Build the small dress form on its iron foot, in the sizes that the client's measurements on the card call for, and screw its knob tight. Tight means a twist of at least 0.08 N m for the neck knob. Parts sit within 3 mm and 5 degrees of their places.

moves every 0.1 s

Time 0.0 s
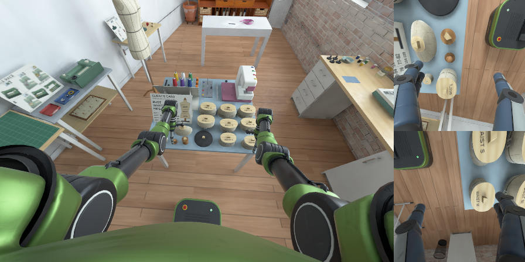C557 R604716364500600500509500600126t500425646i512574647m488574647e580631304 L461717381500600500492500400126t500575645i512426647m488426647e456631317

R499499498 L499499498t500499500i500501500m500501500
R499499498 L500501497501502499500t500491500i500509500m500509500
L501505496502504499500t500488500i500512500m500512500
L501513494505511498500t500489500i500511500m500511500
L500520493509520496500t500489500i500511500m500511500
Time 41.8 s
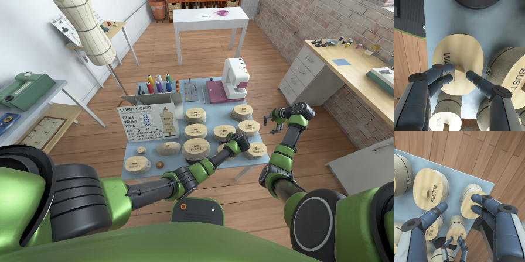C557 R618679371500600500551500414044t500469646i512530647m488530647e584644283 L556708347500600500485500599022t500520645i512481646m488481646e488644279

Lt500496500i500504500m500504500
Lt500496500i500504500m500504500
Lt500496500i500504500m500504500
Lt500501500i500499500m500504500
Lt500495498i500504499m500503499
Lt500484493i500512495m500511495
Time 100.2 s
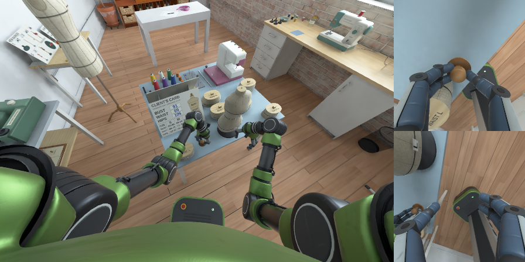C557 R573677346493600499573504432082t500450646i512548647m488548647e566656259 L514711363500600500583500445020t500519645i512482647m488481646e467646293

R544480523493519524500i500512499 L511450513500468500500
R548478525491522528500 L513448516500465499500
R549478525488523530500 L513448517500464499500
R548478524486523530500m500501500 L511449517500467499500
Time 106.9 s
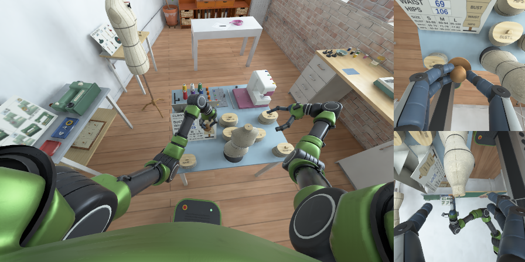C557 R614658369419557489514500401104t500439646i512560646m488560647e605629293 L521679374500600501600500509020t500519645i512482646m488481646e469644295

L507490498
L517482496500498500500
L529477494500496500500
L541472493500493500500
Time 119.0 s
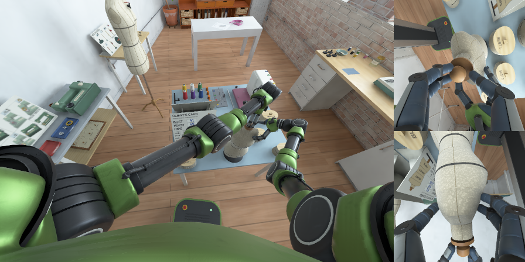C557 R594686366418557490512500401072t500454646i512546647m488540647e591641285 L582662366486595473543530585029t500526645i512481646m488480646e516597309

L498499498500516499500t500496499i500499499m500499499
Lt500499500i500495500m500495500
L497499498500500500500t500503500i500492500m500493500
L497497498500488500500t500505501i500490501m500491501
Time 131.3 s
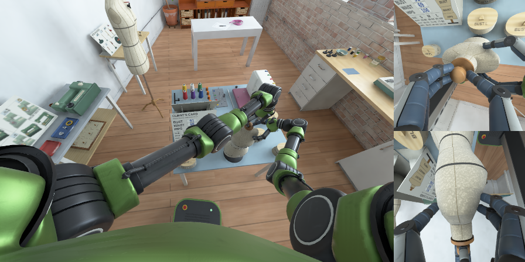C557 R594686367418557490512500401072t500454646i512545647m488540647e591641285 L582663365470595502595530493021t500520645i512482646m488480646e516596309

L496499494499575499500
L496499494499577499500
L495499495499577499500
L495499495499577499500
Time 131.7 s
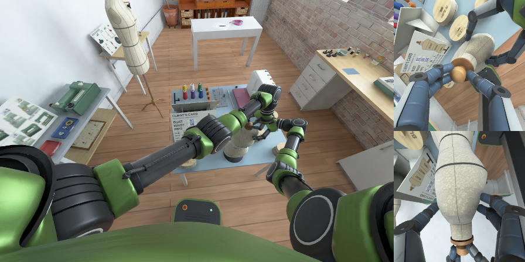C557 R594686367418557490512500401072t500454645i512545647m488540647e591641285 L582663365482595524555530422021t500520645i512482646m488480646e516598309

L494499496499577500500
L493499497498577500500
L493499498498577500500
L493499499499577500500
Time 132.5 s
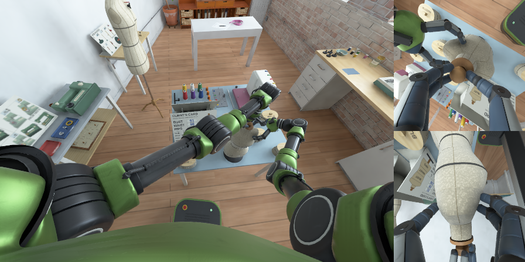C557 R594686367418557490512499401072t500453645i512545646m488539647e591641285 L581663366527596511412529462021t500519645i512482646m488480646e516598309

L496499501500577501500
L497499501500577500500
L497499501500577500500
L498499501500578500500
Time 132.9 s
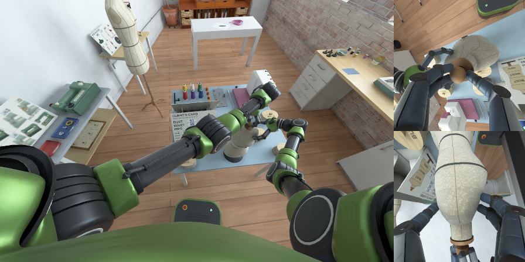C557 R594686367418557490512499401072t500454645i512545646m488540647e591641285 L581663366526595486415530544021t500519645i512482646m488480646e516598309

L499499501500578500500
L500499500501577500500
L501499500501577500500
L501499499501577499500
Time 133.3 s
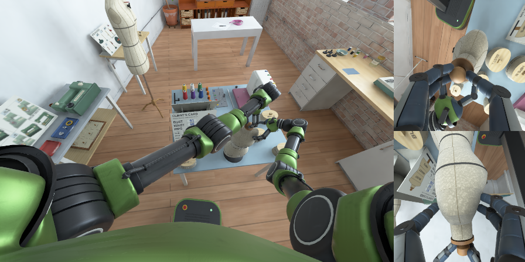C557 R594686366418557490512499401072t500454645i512545646m488540647e591641285 L581663366505595470481530594021t500519645i512482646m488480646e516597309

L502499499500575499500
L501499498500565499500
L500499498501551499500t500493498i500506498m500506498
L499499498501532499500t500498499i500502499m500502499
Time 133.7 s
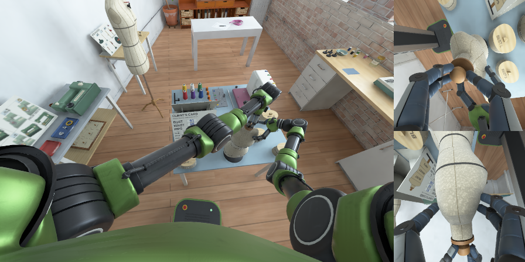C557 R594686367418557490512500401072t500454645i512545646m488540647e591641285 L582663366485595474547530583021t500519645i512482646m488480646e516596309

Lt500501500i500499500m500499500
Lt500502500i500498500m500498500
Lt500503500i500497500m500497500
Lt500504500i500496500m500496500
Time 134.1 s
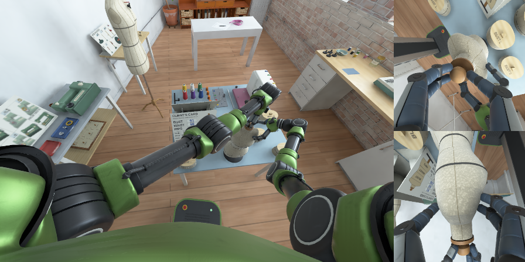C557 R594686367418557490512499401072t500454645i512545646m488540647e591641285 L582663366483596476554530578026t500522645i512479647m488477646e516597309

hold
Lt500503500m500499500
L498499498500498500500t500506500i500496500m500497500
L497497498500487500500t500509501i500495500m500496500
L496496499500473500500t500510501i500495500
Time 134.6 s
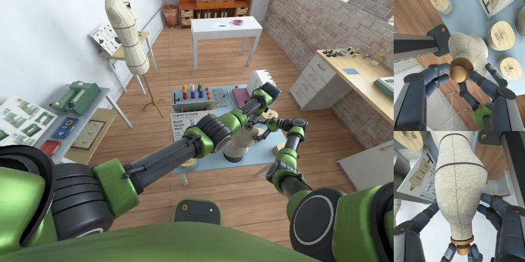C557 R594686367418557490512499401072t500454645i512545646m488540647e591641285 L582663366485595474548530582039t500529645i512473647m488473647e516597309

L494496498500454500500t500507501
L494495499500439500500t500501500
L494496498501429500500t500498500
L494497498501425501500
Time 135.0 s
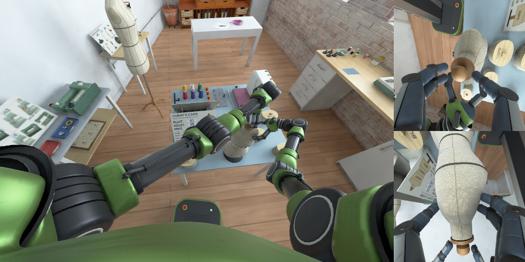C557 R594686367418557490512499401072t500454645i512545646m488540647e591641285 L581662366505595470485530594043t500532645i512471647m488471647e515598309

L494498497501423501500t500498500
L494498497501423501500
L495499496501423501500
L495499495501423501500
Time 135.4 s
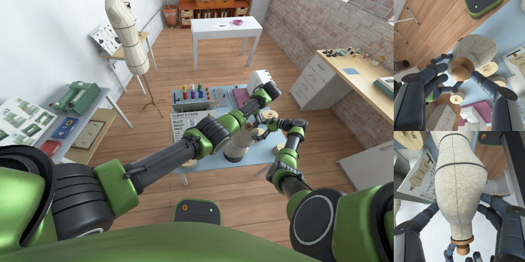C557 R594686367418557490512499401072t500454645i512545646m488540647e591641285 L581662366526596485417530548042t500530645i512471647m488471647e515599309

L496499495500423501500
L496499495500423501500
L497499495500423501500
L498499495500423501500
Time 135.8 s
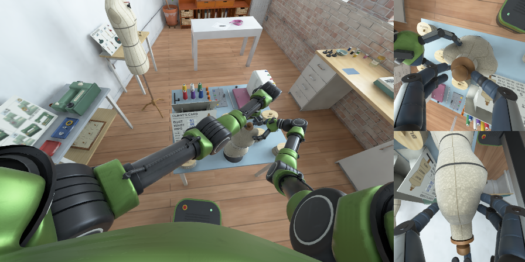C557 R594686367418557490512499401072t500454645i512545646m488540647e591641285 L581662365527596511411529466042t500530645i512471647m488471647e515599308

L498498495500423501500
L499498495500423501500
L499498496499423501500
L500498496499423500500
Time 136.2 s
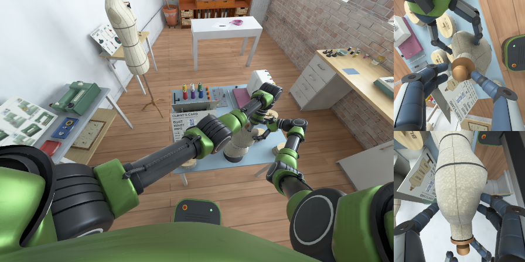C557 R594686367418557490512499401072t500454645i512545646m488540647e591641285 L581662365508596528470529409042t500530645i512471647m488471647e516597309

L500499497500423500500
L500499498500423500500
L500499498500423500500
L500499499500423499500
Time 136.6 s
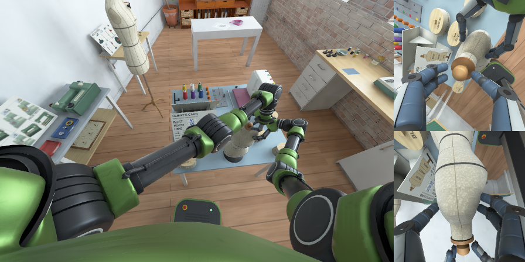C557 R594686367418557490512499401072t500454645i512545646m488540647e591641285 L582662365483596524551530420042t500530645i512471647m488471647e516596309

L500499500500423499500
L500499501501423499500t500497500i500502500m500502500
L500499501501423500500t500497499i500503499
L499501501501425500500t500497500i500503500m500503500
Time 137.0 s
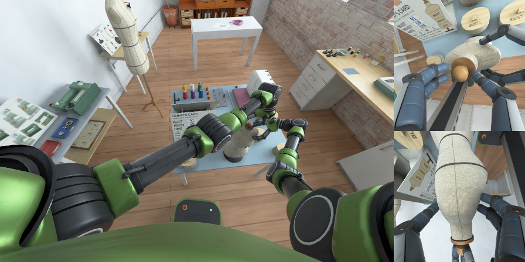C557 R594686367418557490512499401072t500454645i512545646m488540647e591641285 L582662365469595502595531490038t500528645i512473646m488473647e516596309

L499502501501435499500t500498500
L499503501501449499500t500495499i500504499m500504499
L499501500501468499500t500499500i500501500m500501500
L498500498t500495499i500504499m500504499
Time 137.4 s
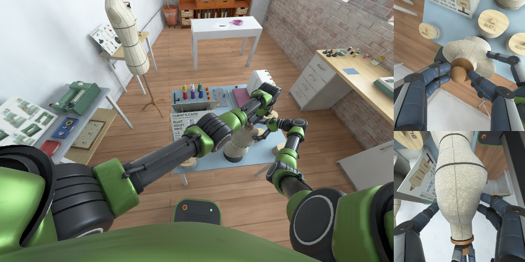C557 R594686367418557490512499401072t500454645i512545646m488540647e591641285 L582663366473595486586530541032t500525645i512475646m488475646e516596309

Lt500493498i500506499m500507499
Lt500491497i500507498m500508498
Lt500504501i500498501m500498501
Lt500506502m500496501
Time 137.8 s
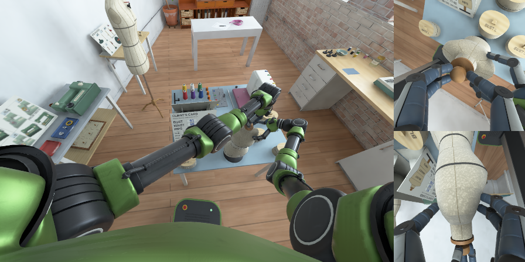C557 R594686367418557490512499401072t500454645i512545646m488540647e591641285 L582663366474595486585530544027t500522644i512478646m488478646e516597309

Lt500507503i500495502m500495502
Lt500503502i500498501m500498501
Lt500502501i500499500
L496500498
Lt500502500
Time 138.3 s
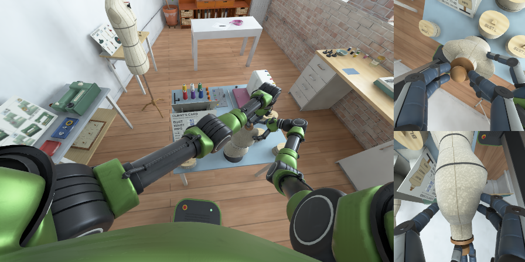C557 R594686367418557490512499401072t500454645i512545646m488540647e591641285 L582663366474596486585530543032t500525646i512475647m488475647e516597309

Lm500500499
hold
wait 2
Rt500511500i500491500m500491499 Lt500496500i500505500m500504500
Ri500490500
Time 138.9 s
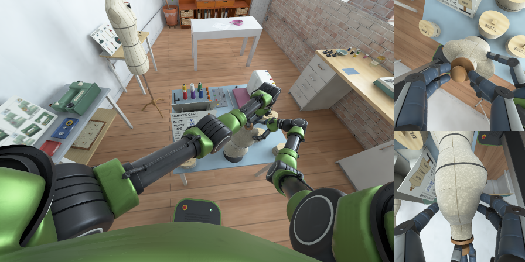C557 R594686367418557490512499401072t500454645i512545646m488540647e591641285 L582663366474596486585530543030t500524645i512477647m488477646e516597309

Rt500512500 Lt500495500i500505500m500504500
Lt500495500i500505500m500504500
Lt500495500i500505500m500504500
Lt500499500i500501500m500501500
Lt500496498i500503498m500503499
Lt500491497i500506498m500506498
Lt500489496i500508497m500508497
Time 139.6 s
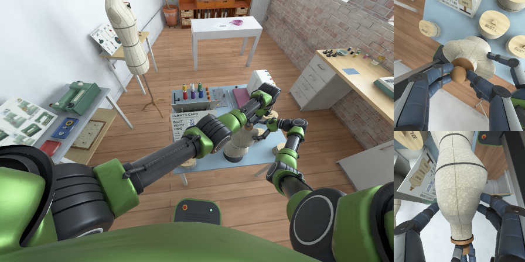C557 R594686367418557490512500401071t500454645i512545646m488540647e591641285 L582663366474595486585530543022t500520645i512481646m488480646e516597309

hold
L498498497500507500500i500509498m500508498
L498499496500519500500
L498499495500536500500
